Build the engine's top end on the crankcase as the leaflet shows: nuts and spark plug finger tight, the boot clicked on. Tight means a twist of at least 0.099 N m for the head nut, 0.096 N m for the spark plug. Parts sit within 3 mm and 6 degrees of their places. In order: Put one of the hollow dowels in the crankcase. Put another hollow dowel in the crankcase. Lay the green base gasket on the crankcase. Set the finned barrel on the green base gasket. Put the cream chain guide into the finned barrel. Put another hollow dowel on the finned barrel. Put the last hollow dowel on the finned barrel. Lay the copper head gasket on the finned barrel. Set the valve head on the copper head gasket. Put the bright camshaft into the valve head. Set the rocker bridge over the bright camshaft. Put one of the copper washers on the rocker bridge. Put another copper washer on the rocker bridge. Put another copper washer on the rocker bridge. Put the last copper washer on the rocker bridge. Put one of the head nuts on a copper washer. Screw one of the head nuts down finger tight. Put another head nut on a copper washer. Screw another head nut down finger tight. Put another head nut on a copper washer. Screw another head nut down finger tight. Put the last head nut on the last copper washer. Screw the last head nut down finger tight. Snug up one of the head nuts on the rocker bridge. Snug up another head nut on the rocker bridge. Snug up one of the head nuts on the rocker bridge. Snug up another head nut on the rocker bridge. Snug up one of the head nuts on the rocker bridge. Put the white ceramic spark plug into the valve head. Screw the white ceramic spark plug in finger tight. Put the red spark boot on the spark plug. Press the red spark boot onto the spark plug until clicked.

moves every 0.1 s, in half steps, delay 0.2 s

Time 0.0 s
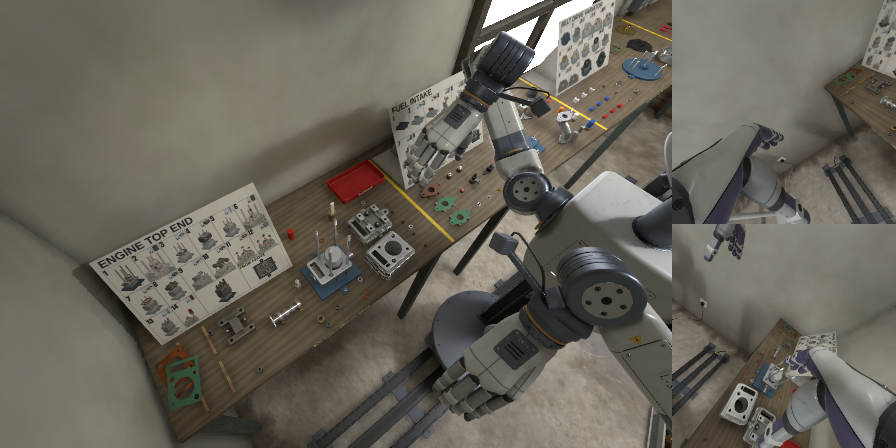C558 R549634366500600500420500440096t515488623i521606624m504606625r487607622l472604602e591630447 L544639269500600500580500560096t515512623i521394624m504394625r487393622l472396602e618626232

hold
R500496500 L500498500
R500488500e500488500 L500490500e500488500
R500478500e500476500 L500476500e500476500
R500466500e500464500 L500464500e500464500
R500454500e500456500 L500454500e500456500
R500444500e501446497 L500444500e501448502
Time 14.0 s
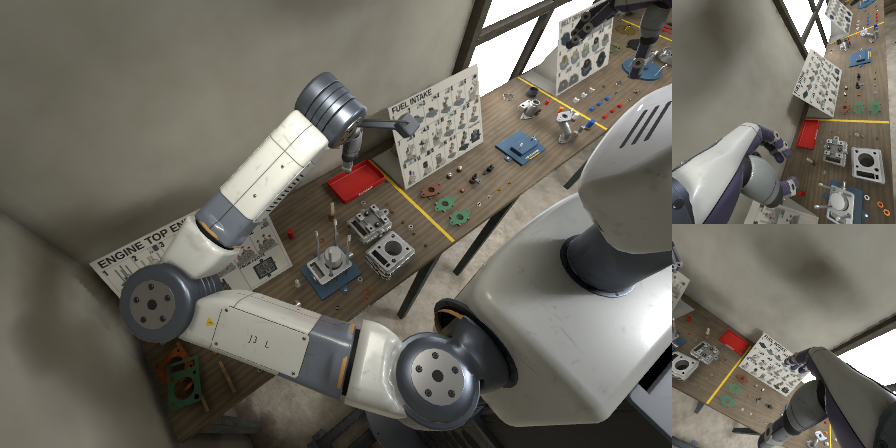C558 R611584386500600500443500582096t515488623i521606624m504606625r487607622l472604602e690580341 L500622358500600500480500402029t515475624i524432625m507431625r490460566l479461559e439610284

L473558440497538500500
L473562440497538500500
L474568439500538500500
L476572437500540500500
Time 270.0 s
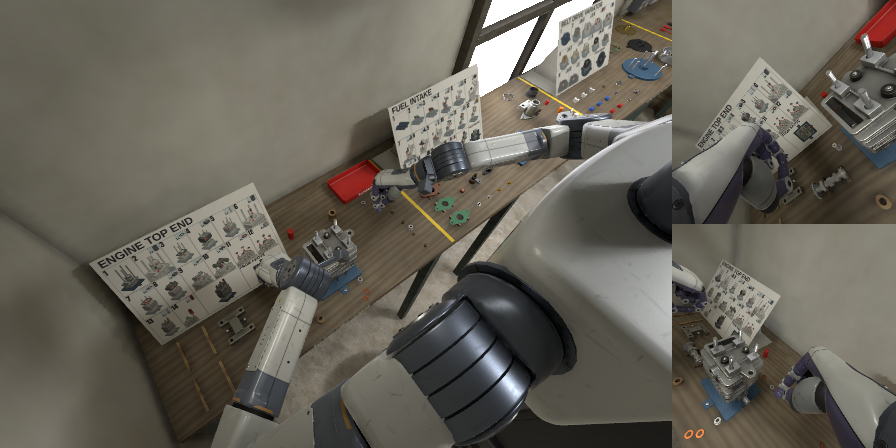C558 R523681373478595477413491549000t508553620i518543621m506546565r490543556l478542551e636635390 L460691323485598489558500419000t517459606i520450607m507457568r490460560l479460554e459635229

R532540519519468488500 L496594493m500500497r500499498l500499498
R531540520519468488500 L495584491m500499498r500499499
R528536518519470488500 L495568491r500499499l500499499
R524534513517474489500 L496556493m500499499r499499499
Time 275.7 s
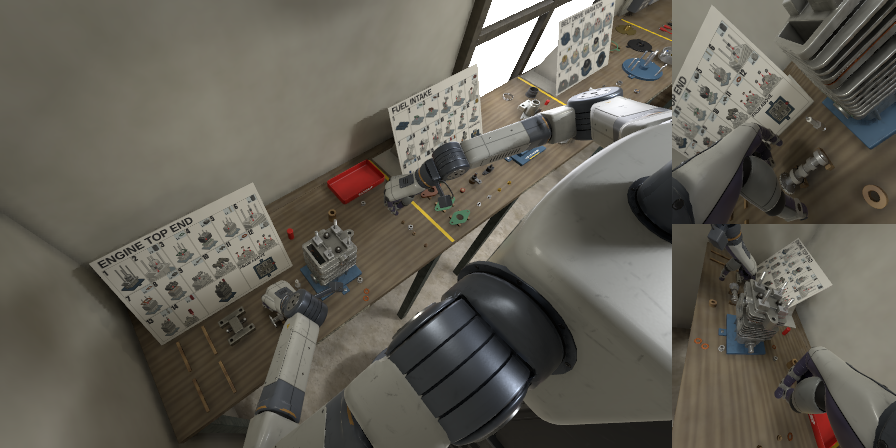C558 R536697381500600500400500505000t508553620i518543621m506546565r490543556l478542551e638624396 L458722321485598489558500419056t515502624i515405626m507457574r490460566l479461560e468644229

L500530497500500503500t500486500i500511500e506508506
L500530497t500488500i500512500
L500526500t500497500i500504500
L501522501t501487497i501515497m500500498r500500498l500499498
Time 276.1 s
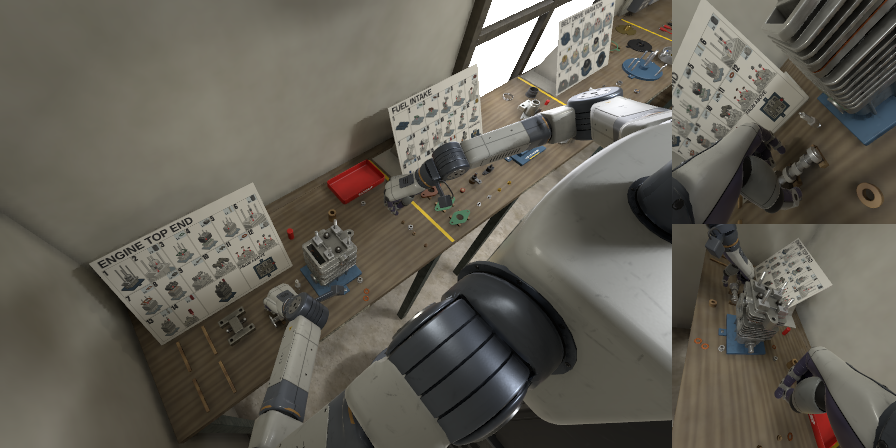C558 R536697381500600500400500505000t508553620i518543621m506546565r490543556l478542551e638624396 L458727320484598489558500419032t515485625i515420626m507457574r490460566l479461560e470646229

L500516503t500501500i500502500m499500500r500501500l500500499
L499510501t501489498i501513498m500500499r500500499l500500499
Lt500503501i500496501m500500501r500500501l500500501
L499502501
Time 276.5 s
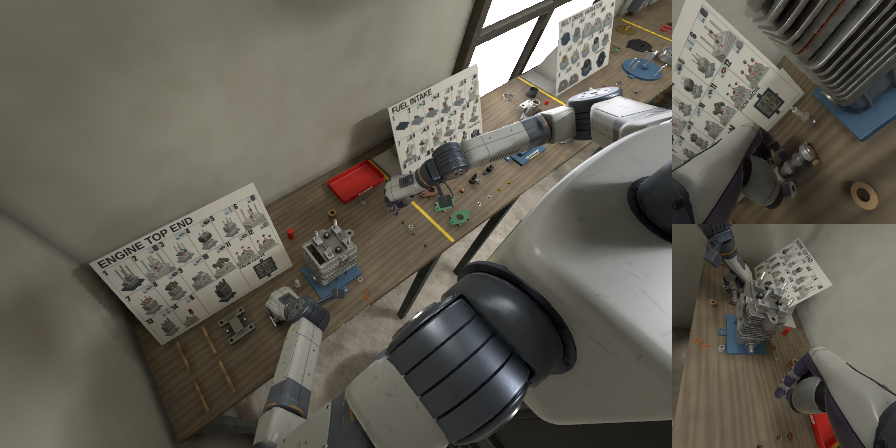C558 R536697381500600500400500505000t508553620i518543621m506546565r490543556l478542551e638624396 L458731320484598489558500419015t515474623i516433624m506457573r490460565l479461559e471648231

Li499493501
hold
hold
L499502499
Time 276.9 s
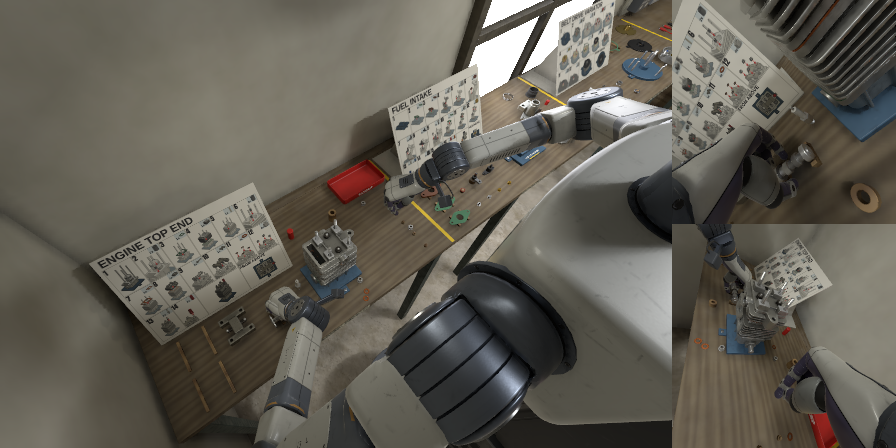C558 R536697381500600500400500505000t508553620i518543621m506546565r490543556l478542551e638624396 L458732320484598489558500419018t515476624i516430625m506457574r490460566l479461559e471648231

L499504499i500501500
hold
L500502500
hold
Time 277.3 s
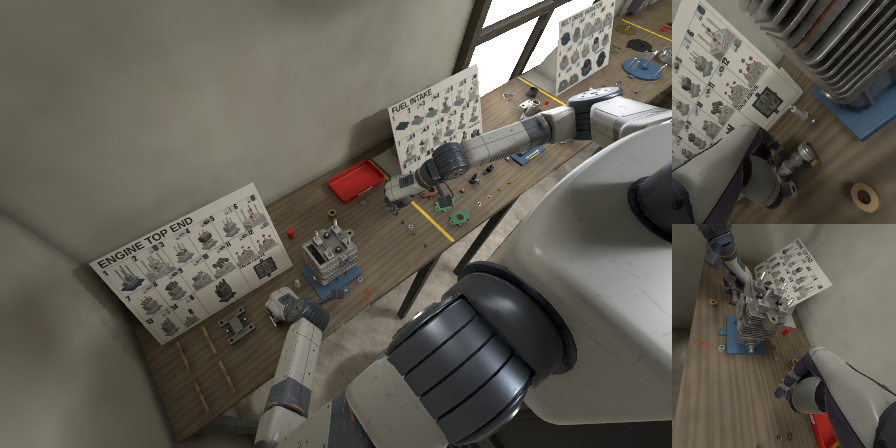C558 R536697381500600500400500505000t508553620i518543621m506546565r490543556l478542551e638624396 L458732320484598489558500419020t515477624i515428625m506457574r490460566l479461560e471648231

hold
Lt500495500i500505500
hold
Li500506500
Lt500496500i500506500
Lt499496500i500506500
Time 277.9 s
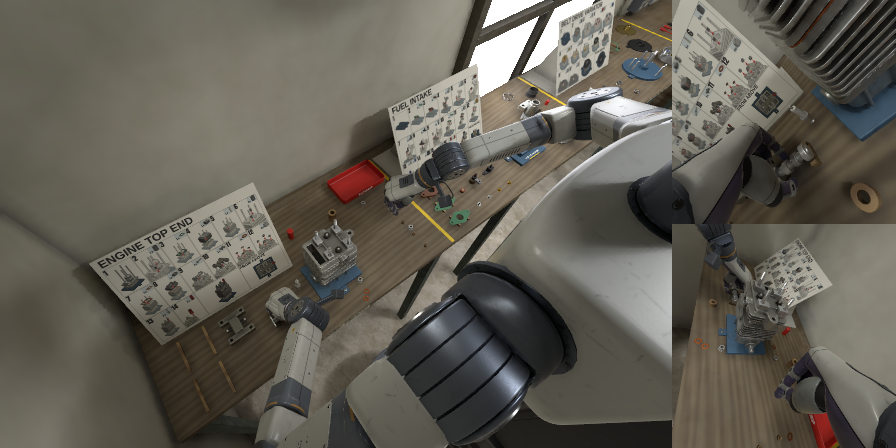C558 R536697381500600500400500505000t508553620i518543621m506546565r490543556l478542551e638624396 L458733320484598489558500419015t515474624i515432626m506457574r490460566l479461560e471648231

Lt500496500i500501500
Lt500496500
Lt500498500
Lt500497499i501507498
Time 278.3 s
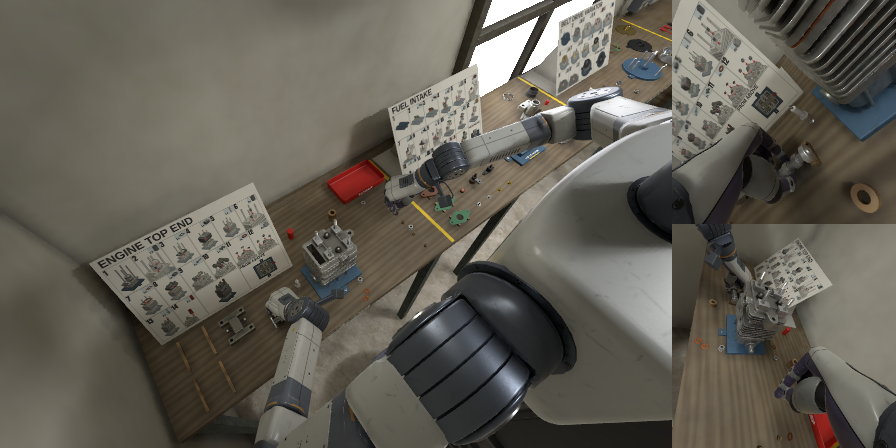C558 R536697381500600500400500505000t508553620i518543621m506546565r490543556l478542551e638624396 L458733320484598489558500419008t515470624i515438626m506457574r490460566l479461560e471648231

Lt501493498i502513497m500500497r500500497l500500498
Lt501488496i502515495l501500497
Li502513496m500500497r500500497
Lt501487496m500500497r500500497l501499498
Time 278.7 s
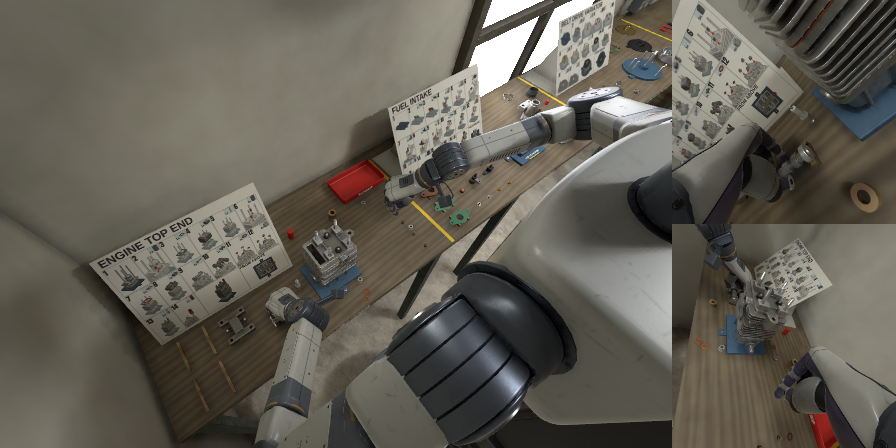C558 R536697381500600500400500505000t508553620i518543621m506546565r490543556l478542551e638624396 L458733320484598489558500419006t515468624i516438625m506457574r490460566l479461559e471648231

Lm500500497r500500497l500500498
L501498501m500500497l500500498
L501494501m500500497r500500497l500500498
L501486501
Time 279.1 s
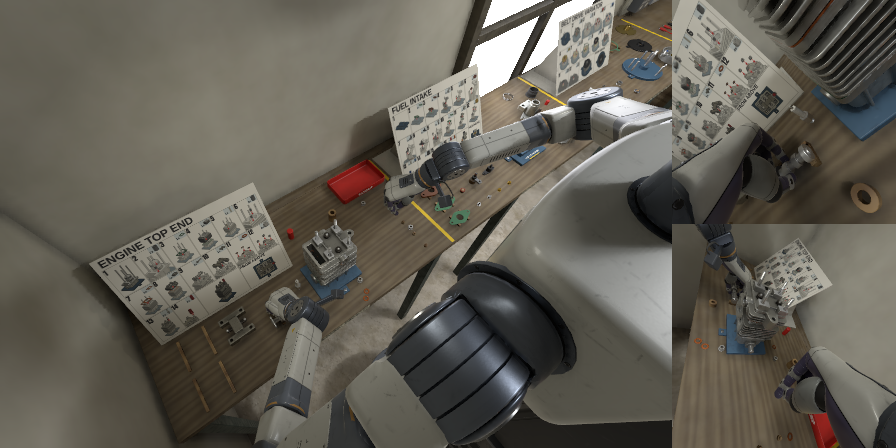C558 R536697381500600500400500505000t508553620i518543621m506546565r490543556l478542551e638624396 L458733320484598489558500419005t515468624i516439625m507456569r490460561l479460556e471648231

L499480499m500500497r500499497l500499498
L499476499
L499472499m500500497l500499498
L499474501
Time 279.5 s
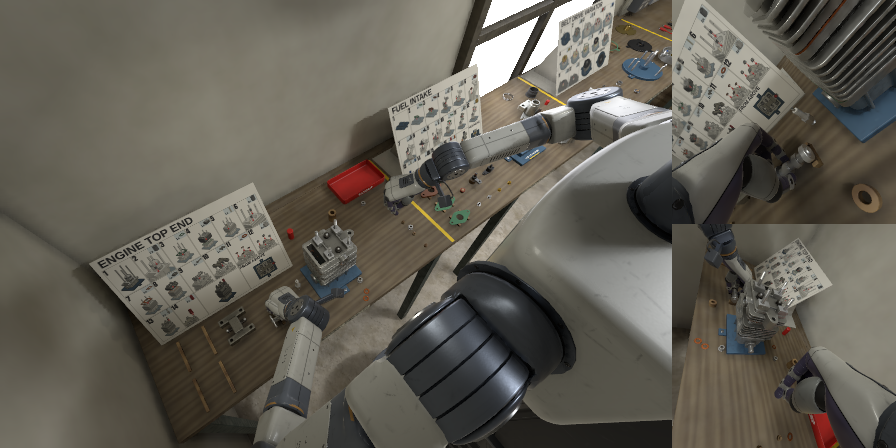C558 R536697381500600500400500505000t508553620i518543621m506546565r490543556l478542551e638624396 L458731320484598489558500419005t515468624i516439625m507456566r490460558l479460553e471647231

L499478501m500499498r500499499l500499499
L500486503
L500490500
Lr499498499
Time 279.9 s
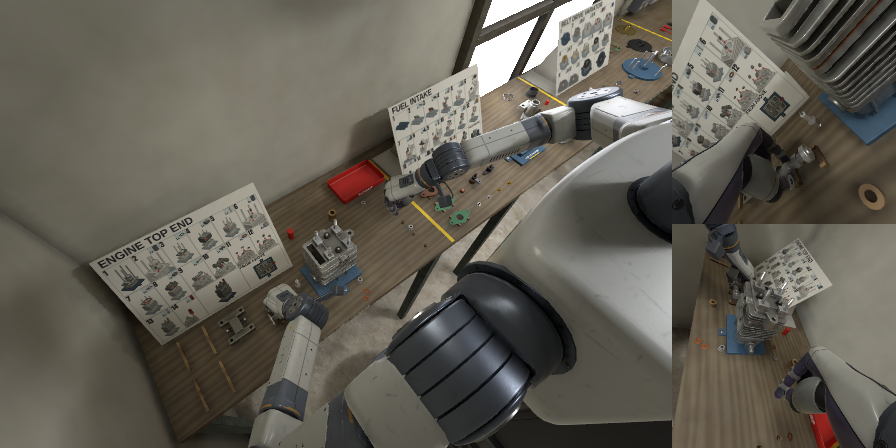C558 R536697381500600500400500505000t508553620i518543621m506546565r490543556l478542551e638624396 L458726320484598489558500419005t515468624i516439625m507456563r490459557l478459551e469646230

hold
hold
L501490501
L503480503
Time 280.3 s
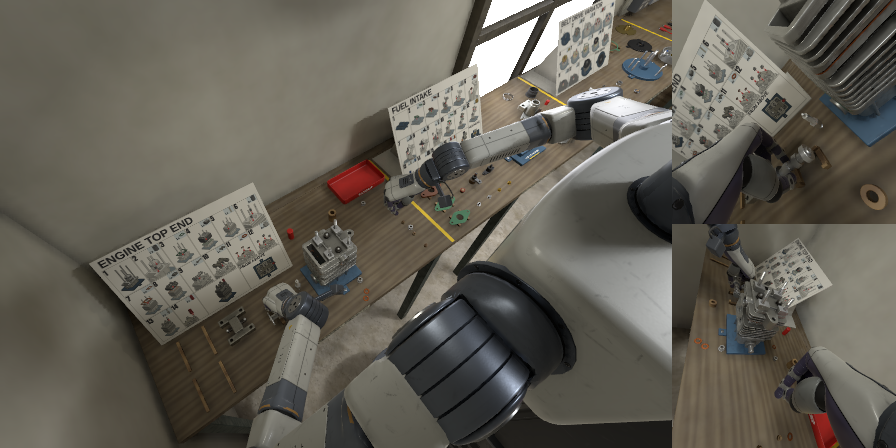C558 R536697381500600500400500505000t508553620i518543621m506546565r490543556l478542551e638624396 L458725320484598489558500419006t515468624i516439625m507455563r490457556l478458551e469645229

L503468503
L503458503
L501444507
L503432511
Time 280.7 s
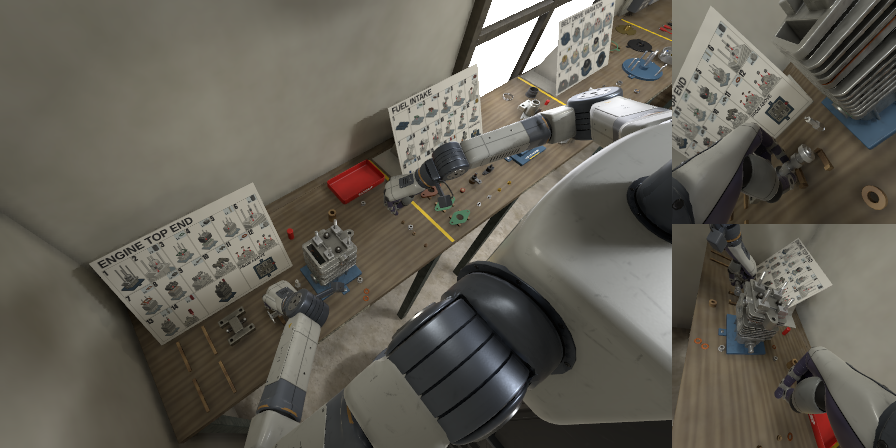C558 R536697381500600500400500505000t508553620i518543621m506546565r490543556l478542551e638624396 L458721321484598489558500419006t515468624i516439625m507455563r490457556l478458551e468644229

L503420511e473474501
L504410510e470470501
L503406511e470470504
L503406511
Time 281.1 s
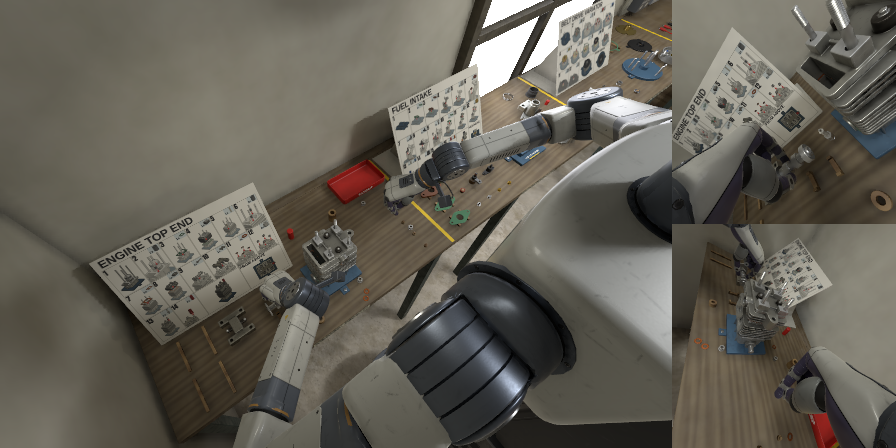C558 R536697381500600500400500505000t508553620i518543621m506546565r490543556l478542551e638624396 L459708322484598489558501419006t515468624i516439625m507455563r490457556l478458551e465641228

L507406513500498500500
L517410517
L526416527
L537426539
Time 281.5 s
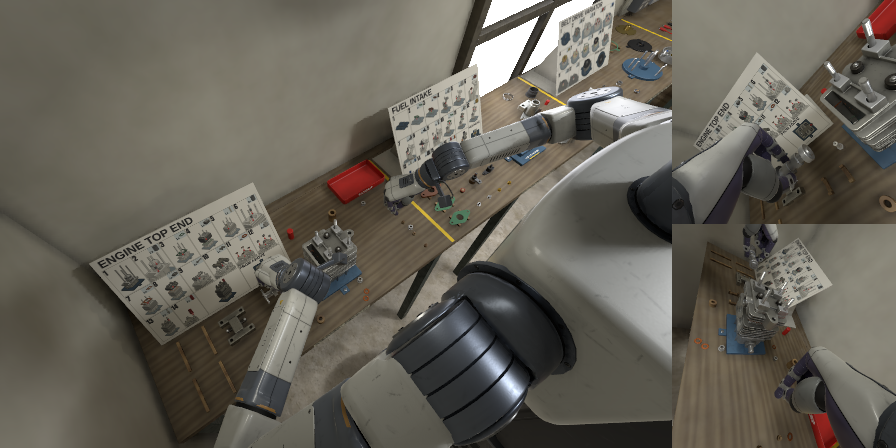C558 R536697381500600500400500505000t508553620i518543621m506546565r490543556l478542551e638624396 L460690325484598489559501419006t515468624i516439625m507455563r490457556l478458551e460636229

L548442551
L557458556
L562474559e522550592
L565484562e529546594
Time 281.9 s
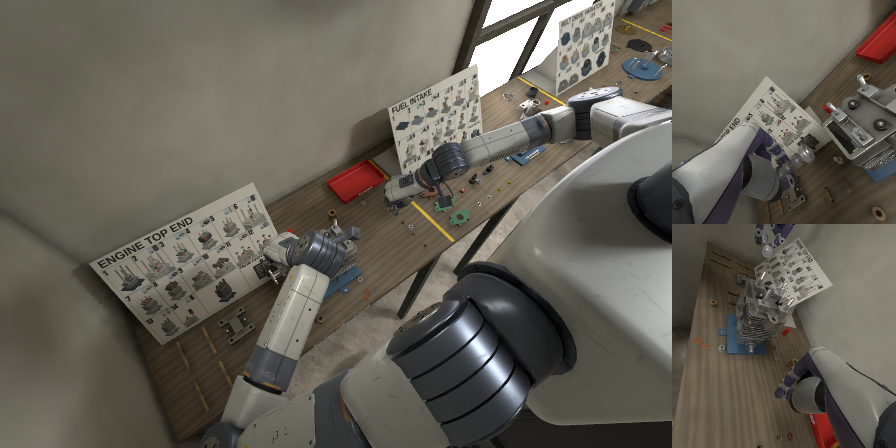C558 R536697381500600500400500505000t508553620i518543621m506546565r490543556l478542551e638624396 L466678331484598489559501419006t515468624i516439625m507455563r490457556l478458551e459640238

L566494564e535542594
L566498564e540538591
L564506561e541532583
L554514554
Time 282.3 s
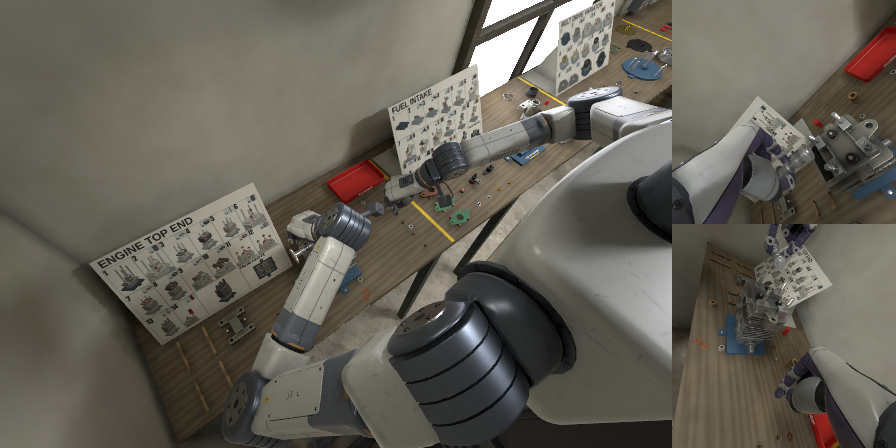C558 R536697381500600500400500505000t508553620i518543621m506546565r490543556l478542551e638624396 L479675344484598489559501419006t515468624i516439625m507455563r490457556l478458551e465649255

L537530539
L521544522
L507546507
L503538500
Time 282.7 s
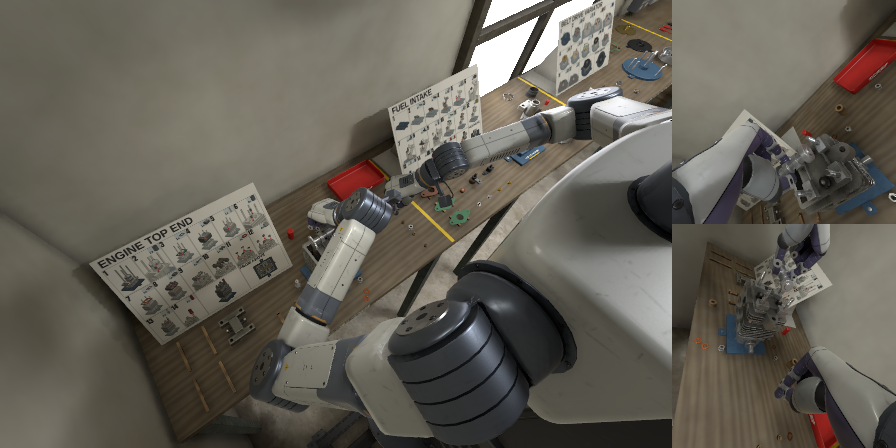C558 R536697382500600500400500505000t508553620i518543621m506546565r490543556l478542551e638624396 L488679354484598488559500419006t515468624i516439625m507455563r490457556l478458551e472654268

L500524500
L501514499
L503508500
hold
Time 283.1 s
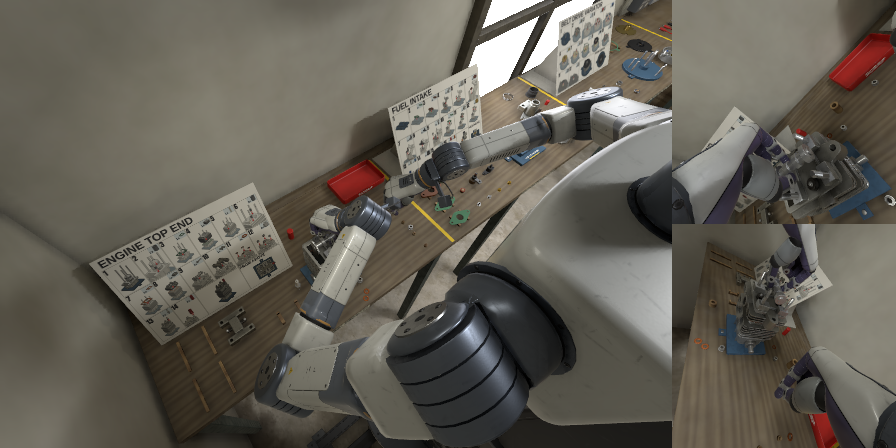C558 R536697381500600500400500505000t508553620i518543621m506546565r490543556l478542551e638624396 L489686354484598489559501419006t515468624i516439625m507455563r490457556l478458551e474656267

hold
Lt502487496
hold
L500500500
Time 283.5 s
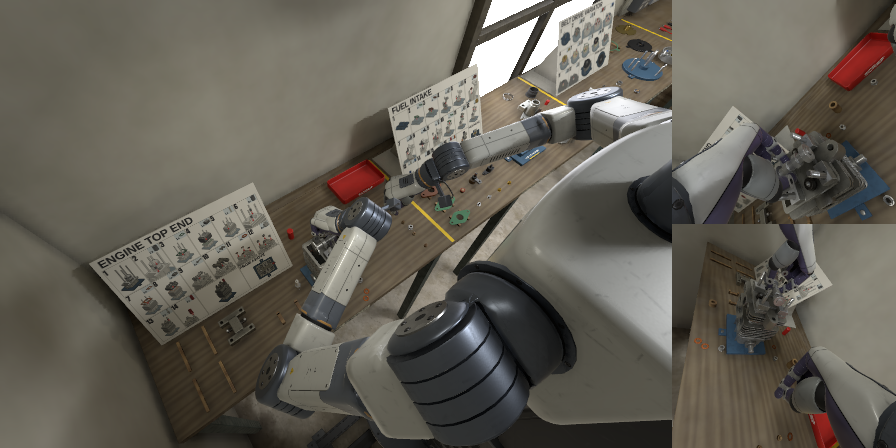C558 R536697381500600500400500505000t508553620i518543621m506546565r490543556l478542551e638624396 L489687354484598489559501419006t515468624i516439625m507455563r490457556l478458551e474656266

hold
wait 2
L499500499
L499502499
L497504497
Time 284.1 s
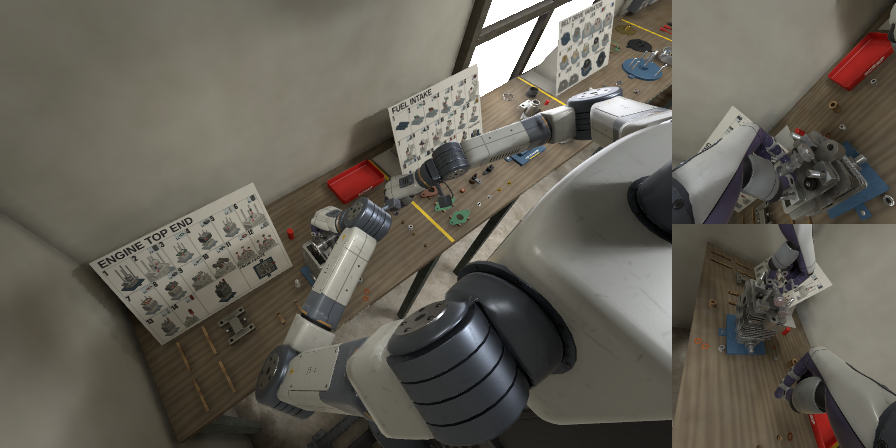C558 R536697381500600500400500505000t508553620i518543621m506546565r490543556l478542551e638624396 L489687354484598489559501419005t516468624i516439625m507455563r490457556l478458551e474656266

L497506497
L499506499
L500508500
L503508500
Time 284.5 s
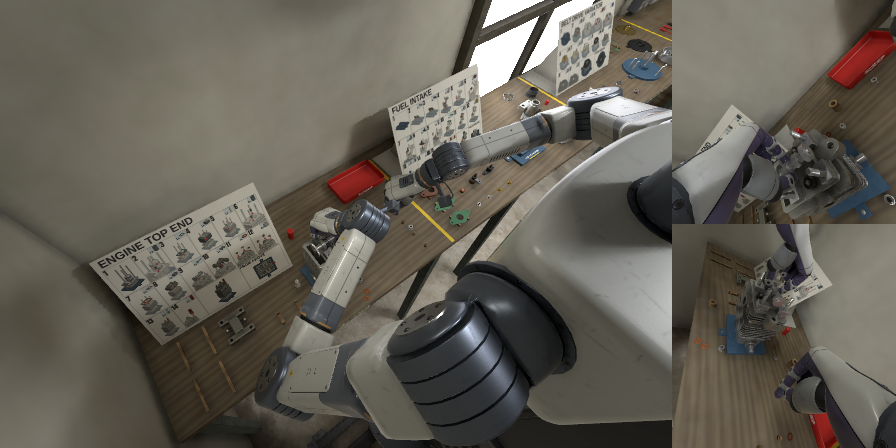C558 R536697381500600500400500505000t508553620i518543621m506546565r490543556l478542551e638624396 L489688354484598489559500419005t516468624i516439625m507455563r490457556l478458551e474656265

L503508500
L503506500
L500506500
L500506500
